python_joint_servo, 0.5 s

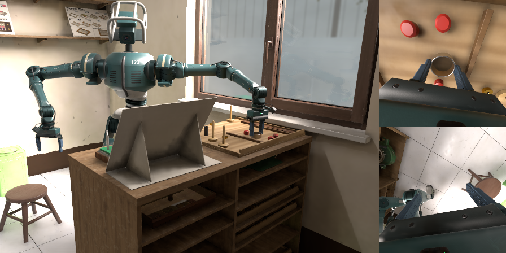R joints 46 84 -89 118 -117 57 -137, 281 -380 683, 0 0 -100, 0 -100 0, 110. L joints 72 101 -94 68 -78 72 5, 231 717 813, 0 -1 -100, 64 -76 0, 56. Torso joints 327. Base. Camera 1850 527 1244, -96 -9 -25, -10 99 2
right.servo_j([0.810, 1.459, -1.547, 2.065, -2.049, 0.987, -2.390])
right.gripper.move(0.110)
left.servo_j([1.260, 1.766, -1.645, 1.184, -1.361, 1.251, 0.081])
left.gripper.move(0.056)
torso.move(0.327)
base.move(0.000, 0.000, 0.000)

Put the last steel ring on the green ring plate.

right.servo_j([0.810, 1.459, -1.547, 2.064, -2.049, 0.985, -2.391])
left.servo_j([1.263, 1.784, -1.608, 1.203, -1.381, 1.287, 0.090])
left.gripper.move(0.050)
